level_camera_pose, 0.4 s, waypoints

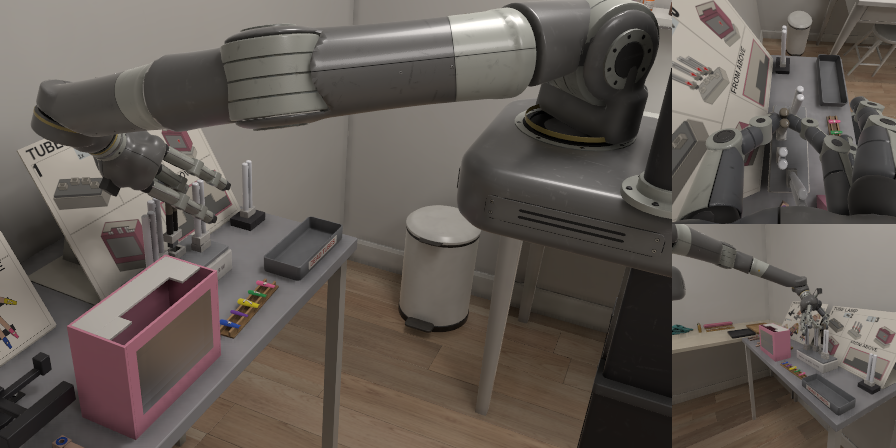R -268 570 1152, 32 70 63, 90 0 -44, 3, tips 0 -15 175, 30 95 176, 0 11 178, -30 94 176. Camera 765, 2 48 88, 100 -4 0
R433643538532570563590500456003t500500500i500500500m500500500r500500500

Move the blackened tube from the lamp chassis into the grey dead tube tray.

R433639538532570563590500456000t500513494i500501500m500478489r500501500
